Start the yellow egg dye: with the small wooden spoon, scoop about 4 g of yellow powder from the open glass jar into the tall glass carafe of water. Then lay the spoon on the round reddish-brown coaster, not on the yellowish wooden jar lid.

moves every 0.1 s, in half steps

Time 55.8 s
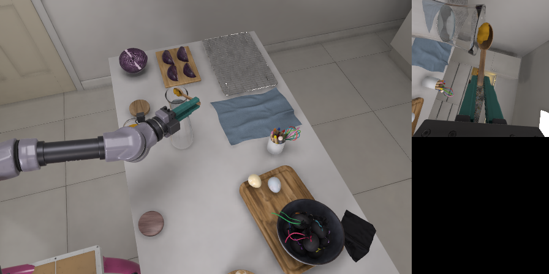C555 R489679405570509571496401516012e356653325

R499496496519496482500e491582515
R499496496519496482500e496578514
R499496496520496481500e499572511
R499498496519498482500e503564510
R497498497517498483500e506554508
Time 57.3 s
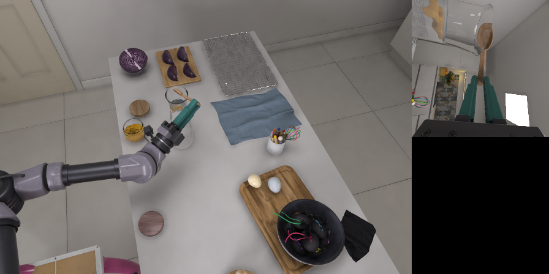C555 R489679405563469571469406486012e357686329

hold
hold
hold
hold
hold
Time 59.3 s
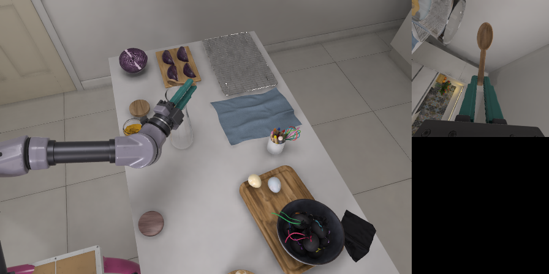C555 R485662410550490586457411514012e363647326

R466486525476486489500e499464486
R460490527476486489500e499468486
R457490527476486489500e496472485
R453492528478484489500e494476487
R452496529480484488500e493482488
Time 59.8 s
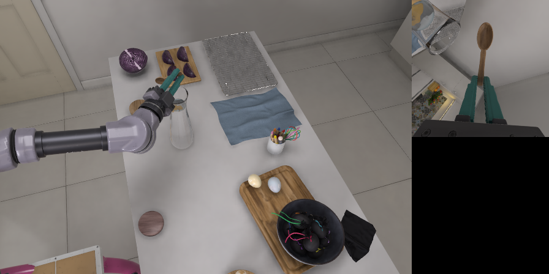C555 R474660418538505592445421527012e362639323

R450498530480484485500e491488489
R452498526480484485500e491492492
R454500522483484485500
R454504519485486484500
R454510519486484483500
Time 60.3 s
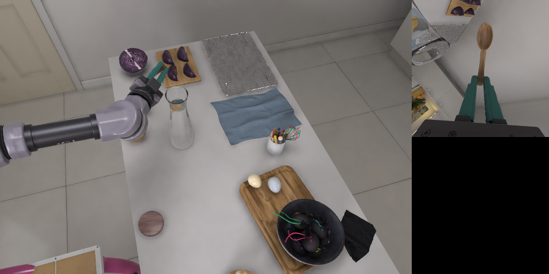C555 R461661426526517595431435531012e359637320

R454518519486484483500e490514500
R456526518483484483500e490520503
R452530521483484483500e490522503
R451534522485484481500e488524504
R448538519485482481500e484528503
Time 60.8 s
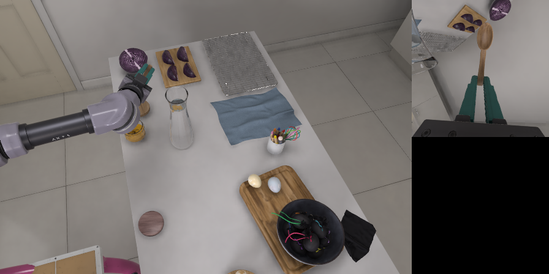C555 R448669432515528595416452527012e356643321

R450544518486484483500
R456550515486486483500
R459552513486486483500e488534504
R465548511486486483500e489536506
R468548508487488485500e488536504
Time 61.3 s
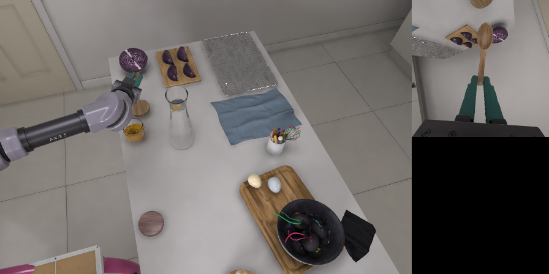C555 R437683437507539592407471520012e353652322

R468546505490488485500e487534503
R470546504490490485500e487536503
R473548504490490485500e488538502
R474546506492490484500e488540502
R475546505493490482500e487542500
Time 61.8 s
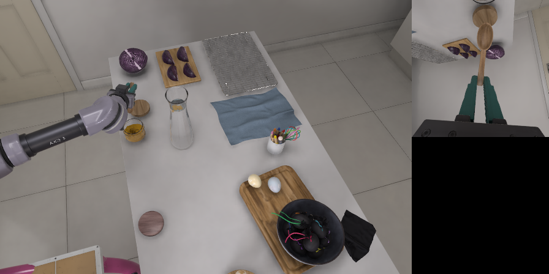C555 R429696439505547588402487512012e349662323

R477546503495490484500e486544499
R480546501496492485500e487544497
R483540498497494490500e489538496
R486532499498496491500
R490522498499496493500
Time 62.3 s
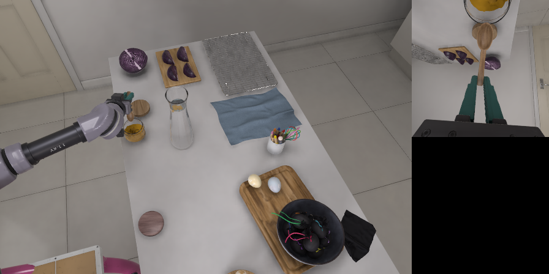C555 R424709440505549587400499506012e346673322

R493514498498496494500
R496508498
hold
R499498498502500499500
hold
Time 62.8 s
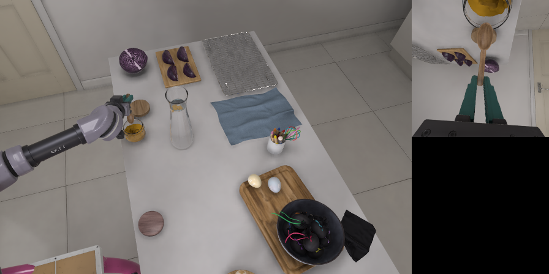C555 R423711440505550586400502504012e346675322

hold
Re502478499
R500498497e509436498
Re517404499
Re526396497
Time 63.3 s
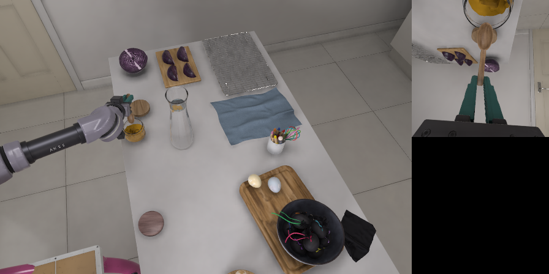C555 R423711440505549587400503504012e348663322

Re535398495
Re543404496
Re547410495
Re555414494
Re560420495
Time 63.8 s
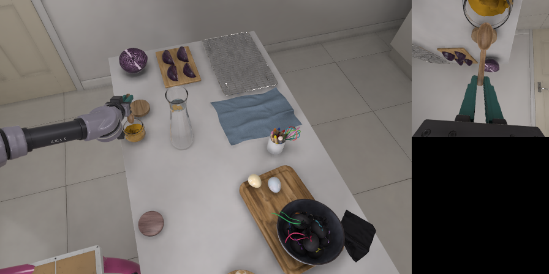C555 R423711440505549587400503504012e359638321

Re563428495
Re566436495
Re567442494
Re569448493
Re567456494
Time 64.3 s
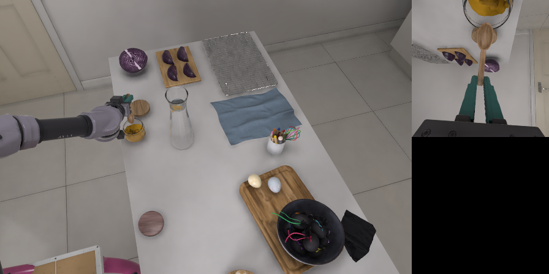C555 R423711440505550587400503504012e377621319

Re567462494
Re567466494
Re566472495
Re556478496
hold
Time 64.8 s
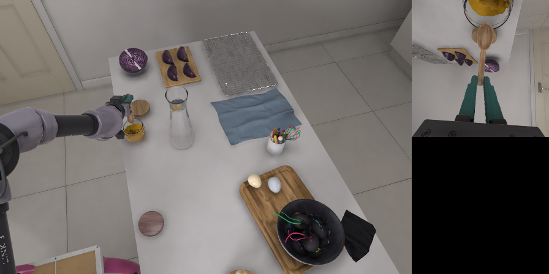C555 R423711440505550587400503504012e394613318

hold
hold
hold
hold
R500498497
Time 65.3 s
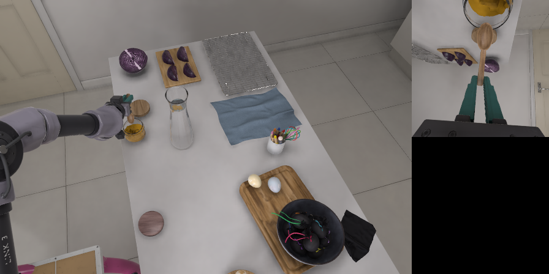C555 R423711440505550587400503504012e395613318

hold
R500500497503500500500
hold
R500502497506500501500
R499504496507500499500
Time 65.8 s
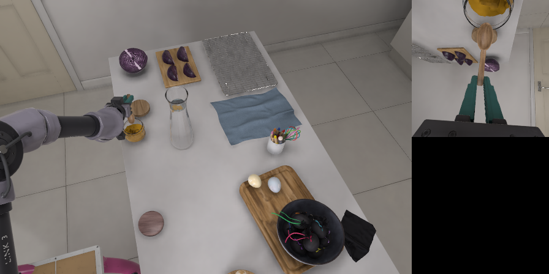C555 R423712439504548588400502504012e394614319

R497506497507500499500
R497506497507500499500
R499506496507500499500
R499504496506500501500
R499504498506500501500
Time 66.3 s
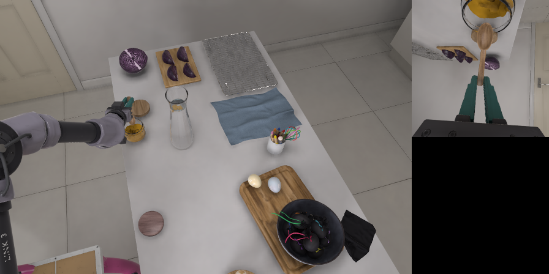C555 R423714439505542590400502504012e392617320

R499506498506500501500
R499510496506500501500
R499510496504500499500
R497508497504500499500
R497508497
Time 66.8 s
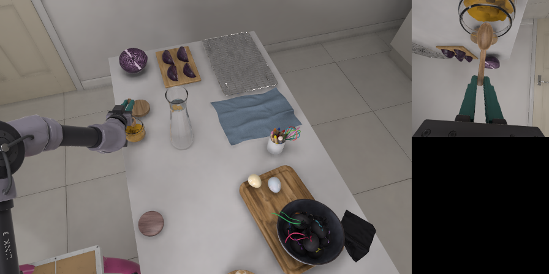C555 R423717439505538592400502504012e391620322

R499508496503500500500
R500508497
R499510498
R499510498
R500510497
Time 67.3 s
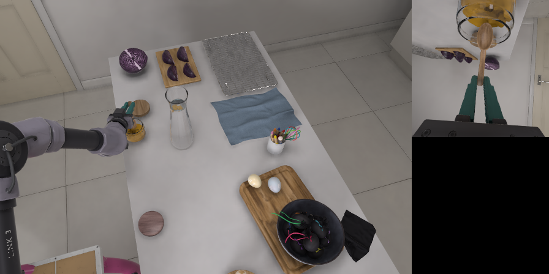C555 R423720439504537593400502504012e391622324

R500512497
R499512496
R499510496
R499508496
R499506496
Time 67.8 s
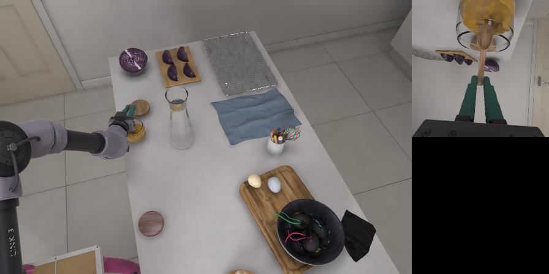C555 R423724438504537593400502504012e391625325

R499504496498500501500
R499506498494500499500
R500506500492500499500
R497508500487500500500
R498508501483500501500
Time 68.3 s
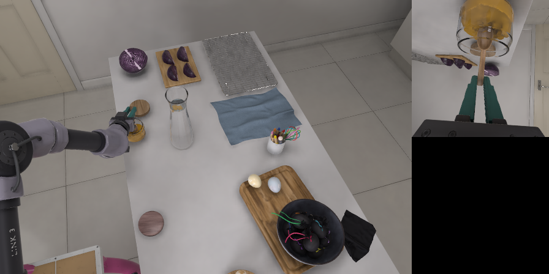C555 R423727438504543590400502504012e392624325

R498508501482500500500
R499510498482500500500
R499510498482500500500
R497508497483500498500
R499504496484500500500
